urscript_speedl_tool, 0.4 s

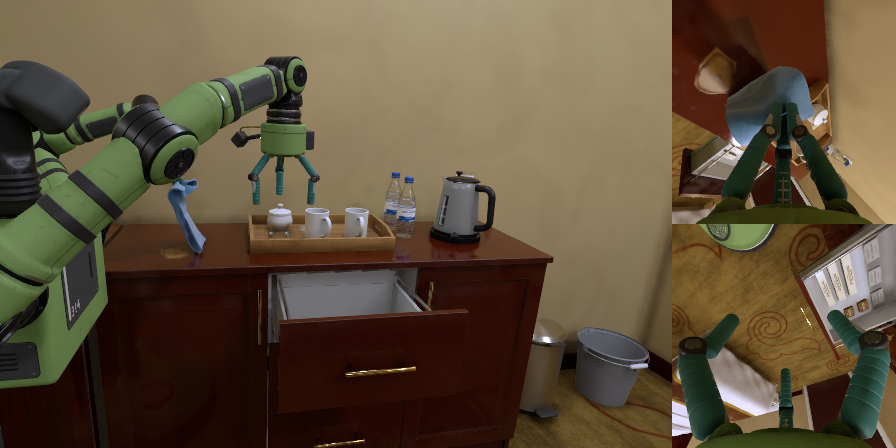R -94 177 800, 0 100 0, -22 0 98, 102. L -453 225 1231, 13 85 51, -31 -46 83, 7. Camera 659, 1 26 96, 100 -5 0

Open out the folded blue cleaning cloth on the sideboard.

speedl(in_tool([0.000, 0.000, 0.000, 0.00, 0.00, 0.00]), a=5) # right
rq_move(0) # right
speedl(in_tool([0.120, 0.047, -0.119, 0.00, -0.30, -0.18]), a=5) # left
rq_move(243) # left
